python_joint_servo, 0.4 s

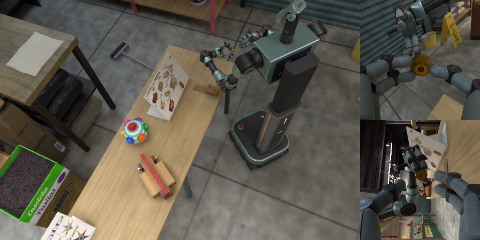R joints 17 2 65 92 -91 78, 499 -23 173, 0 100 0, 5 0 -100, 42, tips 0 -30 145, 12 29 147, -12 29 147. L joints 13 8 77 85 -94 -22, 480 67 166, -3 -98 -21, -93 11 -36, 20, tips 0 22 129, 12 -18 131, -12 -13 131. Torso joints 800. Base. Camera -743 879 1845, 45 -11 -88, -42 -90 -11
right.servo_j([0.289, 0.041, 1.134, 1.607, -1.592, 1.368])
right.gripper.move(0.042)
right.move_thumb(0.000, -0.030, 0.145)
right.move_index(0.012, 0.029, 0.147)
right.move_middle(-0.012, 0.029, 0.147)
left.servo_j([0.224, 0.139, 1.348, 1.490, -1.633, -0.386])
left.gripper.move(0.020)
left.move_thumb(0.000, 0.022, 0.129)
left.move_index(0.012, -0.018, 0.131)
left.move_middle(-0.012, -0.013, 0.131)
torso.move(0.800)
base.move(0.000, 0.000, 0.000)

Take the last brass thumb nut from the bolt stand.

right.servo_j([0.287, 0.041, 1.137, 1.607, -1.592, 1.369])
right.move_index(0.012, 0.028, 0.147)
right.move_middle(-0.012, 0.028, 0.147)
left.servo_j([0.289, 0.029, 1.126, 1.599, -1.582, -0.501])
left.gripper.move(0.006)
left.move_thumb(0.000, 0.019, 0.128)
left.move_index(0.012, -0.015, 0.129)
left.move_middle(-0.012, -0.009, 0.129)
